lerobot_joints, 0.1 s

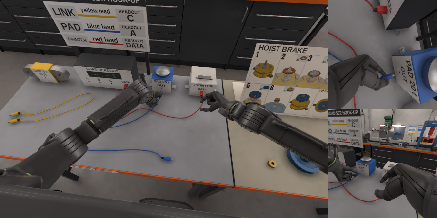R joints 36 54 -62 117 24 -33 84, 500 -99 987, 13 62 -77, 99 1 17, 12, tips 13 22 104, 13 56 105, 5 36 62, -9 34 55, -18 32 50. L joints 33 22 -46 83 27 -64 159, 607 87 892, 61 -64 -45, 0 -58 82, 3, tips 13 -28 104, 13 -49 105, 5 -38 53, -9 -36 47, -18 -35 43. Torso joints 829. Base. Head 7 56. Camera 125 8 1487, 56 7 -83, 12 -99 0
{"right_j1.pos": 36.0, "right_j2.pos": 54.4, "right_j3.pos": -62.2, "right_j4.pos": 116.7, "right_j5.pos": 23.7, "right_j6.pos": -33.3, "right_j7.pos": 83.9, "right_grip.pos": 14, "right_thumb_x.pos": 13.1, "right_thumb_y.pos": 22.3, "right_thumb_z.pos": 104.1, "right_index_x.pos": 12.6, "right_index_y.pos": 56.5, "right_index_z.pos": 105.0, "right_middle_x.pos": 5.2, "right_middle_y.pos": 36.5, "right_middle_z.pos": 62.0, "right_ring_x.pos": -8.6, "right_ring_y.pos": 33.8, "right_ring_z.pos": 55.5, "right_little_x.pos": -18.2, "right_little_y.pos": 32.3, "right_little_z.pos": 50.3, "left_j1.pos": 33.0, "left_j2.pos": 22.0, "left_j3.pos": -46.1, "left_j4.pos": 83.2, "left_j5.pos": 26.5, "left_j6.pos": -63.9, "left_j7.pos": 158.6, "left_grip.pos": 4, "left_thumb_x.pos": 12.9, "left_thumb_y.pos": -27.6, "left_thumb_z.pos": 104.1, "left_index_x.pos": 13.2, "left_index_y.pos": -49.1, "left_index_z.pos": 105.3, "left_middle_x.pos": 5.2, "left_middle_y.pos": -37.9, "left_middle_z.pos": 53.0, "left_ring_x.pos": -8.8, "left_ring_y.pos": -35.5, "left_ring_z.pos": 47.3, "left_little_x.pos": -18.3, "left_little_y.pos": -34.9, "left_little_z.pos": 42.9, "t1.pos": 828.6, "forward.pos": 0.0, "left.pos": 0.0, "turn_left.pos": 0.0, "pan.pos": 6.8, "tilt.pos": 55.6}

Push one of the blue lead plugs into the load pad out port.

{"right_j1.pos": 36.0, "right_j2.pos": 54.4, "right_j3.pos": -62.2, "right_j4.pos": 116.7, "right_j5.pos": 23.7, "right_j6.pos": -33.3, "right_j7.pos": 83.9, "right_grip.pos": 14, "right_thumb_x.pos": 13.0, "right_thumb_y.pos": 22.2, "right_thumb_z.pos": 104.1, "right_index_x.pos": 12.5, "right_index_y.pos": 56.1, "right_index_z.pos": 105.0, "right_middle_x.pos": 5.1, "right_middle_y.pos": 36.6, "right_middle_z.pos": 62.1, "right_ring_x.pos": -8.6, "right_ring_y.pos": 33.8, "right_ring_z.pos": 55.4, "right_little_x.pos": -18.0, "right_little_y.pos": 32.3, "right_little_z.pos": 50.4, "left_j1.pos": 34.4, "left_j2.pos": 20.7, "left_j3.pos": -45.6, "left_j4.pos": 80.5, "left_j5.pos": 27.0, "left_j6.pos": -64.6, "left_j7.pos": 158.8, "left_grip.pos": 0, "left_thumb_x.pos": 13.9, "left_thumb_y.pos": -37.5, "left_thumb_z.pos": 101.2, "left_index_x.pos": 14.5, "left_index_y.pos": -39.5, "left_index_z.pos": 102.0, "left_middle_x.pos": 5.2, "left_middle_y.pos": -37.9, "left_middle_z.pos": 52.9, "left_ring_x.pos": -9.0, "left_ring_y.pos": -35.8, "left_ring_z.pos": 47.3, "left_little_x.pos": -18.0, "left_little_y.pos": -34.9, "left_little_z.pos": 42.9, "t1.pos": 828.6, "forward.pos": 0.0, "left.pos": 0.0, "turn_left.pos": 0.0, "pan.pos": 6.8, "tilt.pos": 55.6}
